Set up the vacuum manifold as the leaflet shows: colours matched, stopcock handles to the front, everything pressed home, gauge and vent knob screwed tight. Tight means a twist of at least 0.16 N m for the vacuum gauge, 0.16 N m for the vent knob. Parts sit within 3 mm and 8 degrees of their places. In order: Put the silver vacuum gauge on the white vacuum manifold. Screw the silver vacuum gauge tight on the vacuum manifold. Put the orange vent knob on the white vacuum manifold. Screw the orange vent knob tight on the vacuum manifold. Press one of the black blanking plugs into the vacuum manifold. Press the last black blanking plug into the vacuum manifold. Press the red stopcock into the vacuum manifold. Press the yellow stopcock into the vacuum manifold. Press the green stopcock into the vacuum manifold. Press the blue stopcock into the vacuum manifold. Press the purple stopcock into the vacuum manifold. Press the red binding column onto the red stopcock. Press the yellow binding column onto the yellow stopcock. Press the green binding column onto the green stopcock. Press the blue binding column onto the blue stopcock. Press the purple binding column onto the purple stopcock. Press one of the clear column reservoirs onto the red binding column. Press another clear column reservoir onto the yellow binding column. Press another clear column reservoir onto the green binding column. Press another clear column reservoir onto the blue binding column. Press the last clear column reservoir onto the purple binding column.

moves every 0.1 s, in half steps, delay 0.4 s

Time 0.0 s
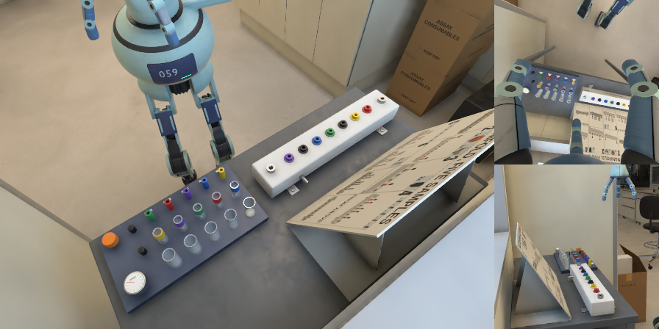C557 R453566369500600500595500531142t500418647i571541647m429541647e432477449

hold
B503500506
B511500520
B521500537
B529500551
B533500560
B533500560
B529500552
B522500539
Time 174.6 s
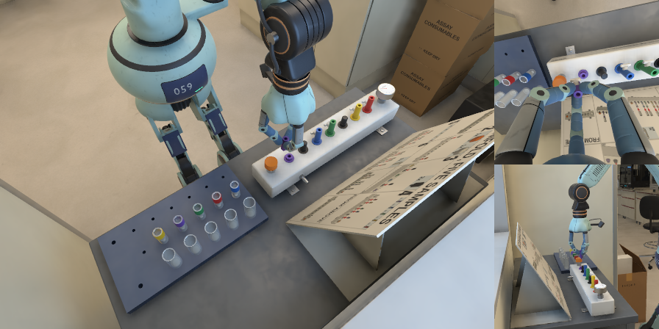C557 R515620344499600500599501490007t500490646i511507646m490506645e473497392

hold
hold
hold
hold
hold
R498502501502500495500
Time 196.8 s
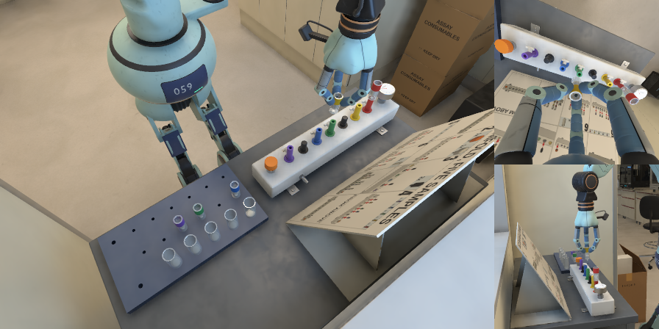C557 R545608363499600500591501541012t500486645i511506646m487507646e483498402

R517518512
R506512504
hold
R500500500
hold
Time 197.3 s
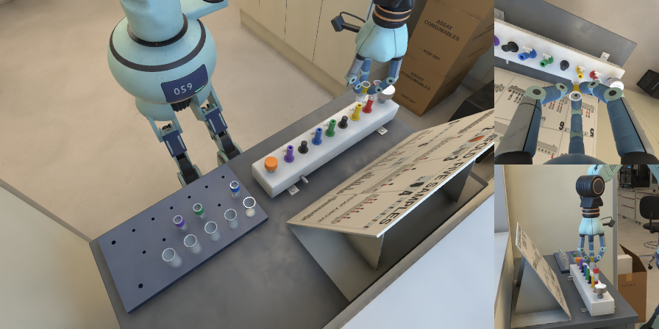C557 R560612373499600500591501541012t500486646i511507646m486507646e493504404

hold
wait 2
R501502502497500499500
R503506505495500498500
R503508505t499510495m518491489
R501510502
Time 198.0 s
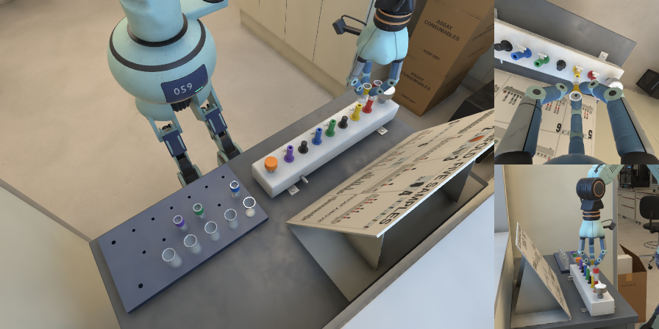C557 R561613373500600500591500541012t500486646i511507646m486507646e494504404

R500514500
R500518500
R500518500
R500516500
R500512500t499510495m518490488
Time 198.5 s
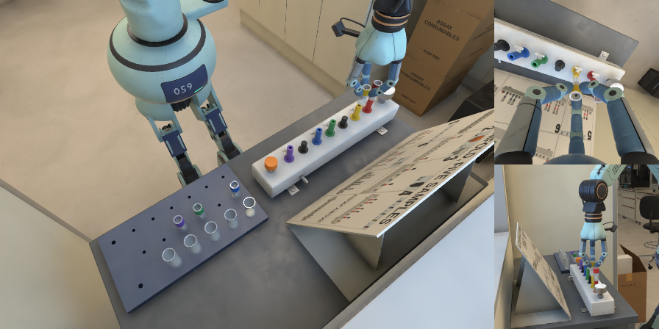C557 R561615374501600498591500541012t500486646i511507646m487508646e494504404

Rt499512494i483494491m520488487
R500506500t499513493i481493489m522487486
R500502500t499514493i480492489
R502502499t499514493
R502502499t499514493
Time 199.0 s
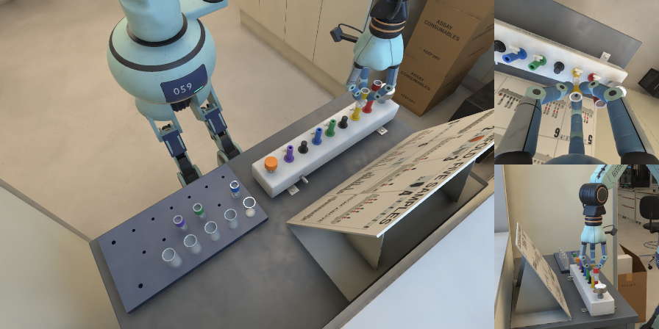C557 R561618374501600497591500541012t500486645i511507646m487508645e495506404

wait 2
Rt499507497i490496495m512493494
R502500499t500500499i499500500m501500500
Rt500498500i502501500m498501500
Rt500496500i503502500m497502500
Rt500494501i507505500m495503500
R500500500t500493501i508505500m495503500
Rt500497500i506503500m497502500
R500496500t500499500i502501500
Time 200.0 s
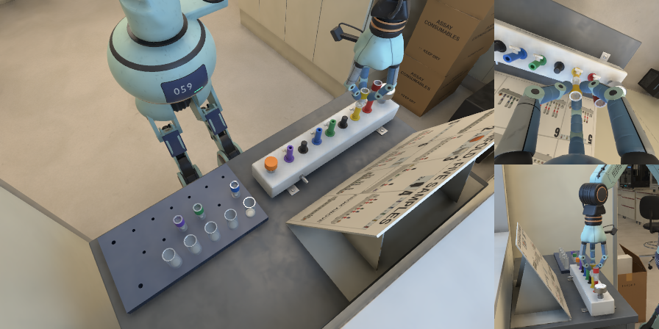C557 R561618374501600498591500541016t500484645i513507646m485508646e495505404

R500484500
R497470499500504500500
R486458494500510500500
R471456481500514500500
R446468466501516502500
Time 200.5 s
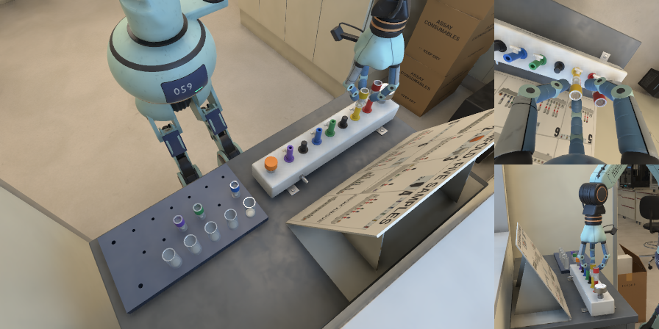C557 R561617374501600498591500541029t500478646i520511646m480511646e495505404

R426482454503518501500
R415494446502518499500
R414502442500516500500
R411508441501516502500
R412510443501516502500
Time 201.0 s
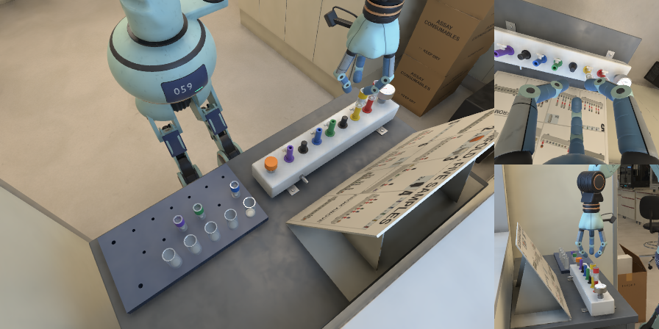C557 R552607369500600498595500530029t500478646i519511646m480511646e488499404

R415512444500516500500
R414516442498518501500
R414518442499518503500
R413518445501516502500
R413520445500516500500
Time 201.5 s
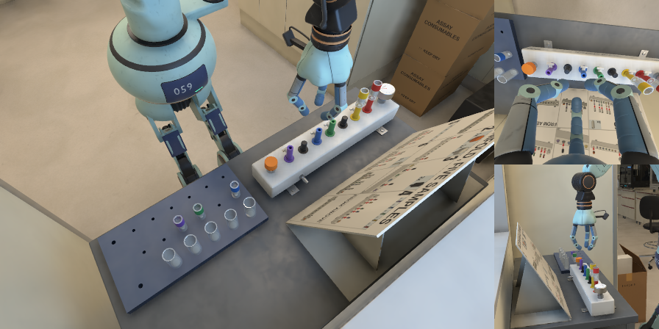C557 R528609353501600499599499514029t500478646i519511646m480511646e476494400

R414522446501516502500
R415524446499516503500
R415526446498516501500
R414528446500518500500
R417528445501518502500
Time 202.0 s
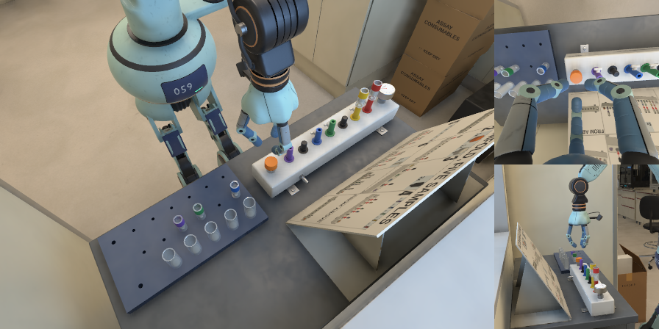C557 R504614337501600500600499498029t500478646i519511646m480511646e468494393

R424530448499516503500
R429532455498516501500
R442528464498514501500
R456526473501510502500
R473526482
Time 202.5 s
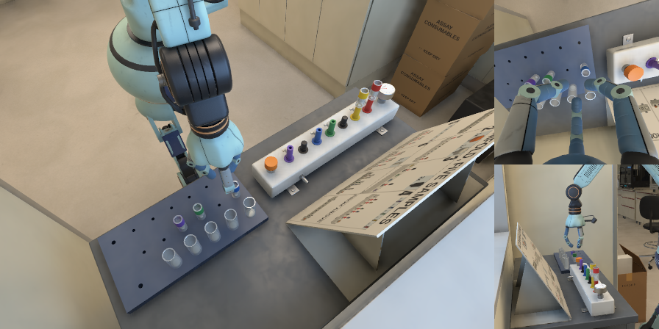C557 R480622322500600500598500482029t500478646i519511646m480511646e460498383

R488522490498502501500
R494512496
hold
hold
hold
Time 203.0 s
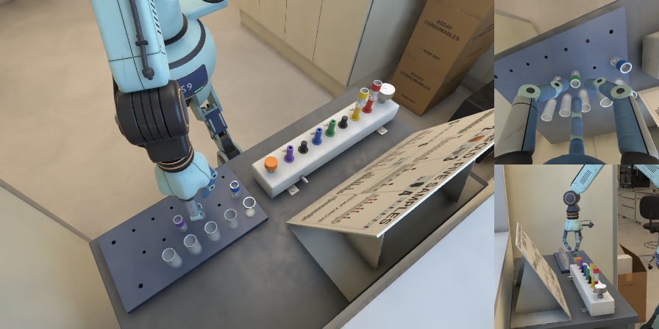C557 R468629315500600501596500473029t500478646i519511646m480511646e456504374

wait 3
R503518501
R503534501
R502536499
R500526500
R500514500
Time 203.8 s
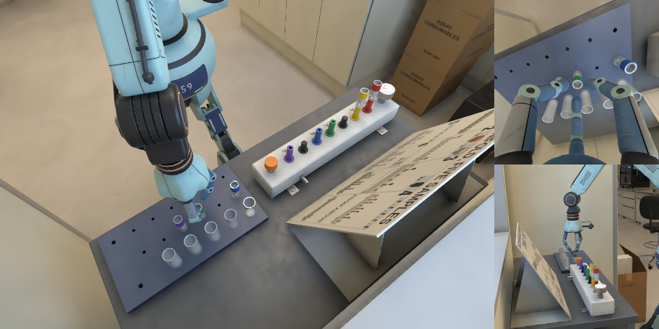C557 R467630314500600500596500473029t500478646i519511646m480511646e455505373

hold
R500500500
hold
Rt500504500i496498500m503498500
hold
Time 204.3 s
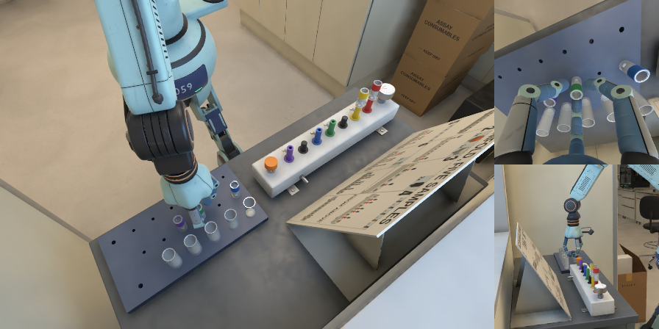C557 R468637314500600500596500473029t500478646i519511646m480511646e457509370

Rt500504500i496498500m503498500
Rt500504500i496498500m504498500
Rt500504500i496498500
Rt500504500i496498500m504498500
Rt500504500i496497500m504498500
Rt500502499i496497498m504498498
Rt500509495i488493492m512493493
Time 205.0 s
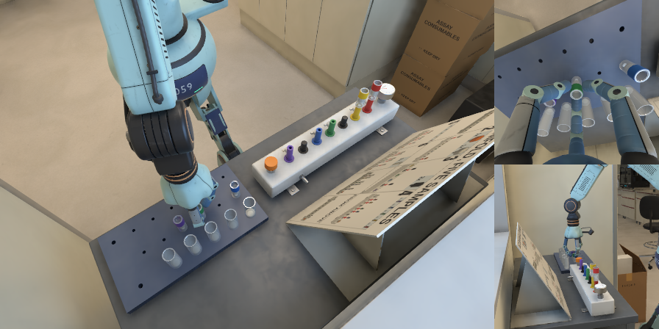C557 R468637314500600500596500473020t500483646i515509646m484509646e457509370

Rt500515492i481489487m519489488
Rt500516491i480489486m520488487
Ri481490488
hold
Rm520488487
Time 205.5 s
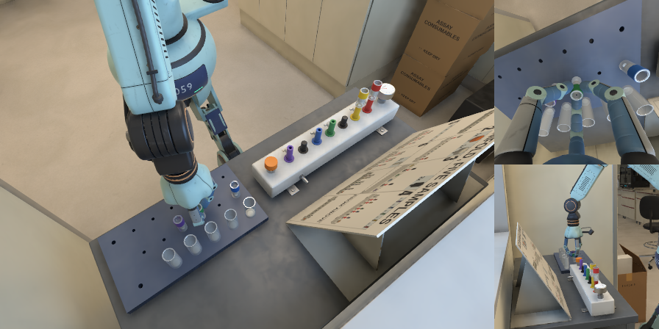C557 R468637314500600500596500473013t500486646i512507646m487508646e457509370

hold
R500498500
R500482500
R503466501
R513454509
R529448519
R551446531
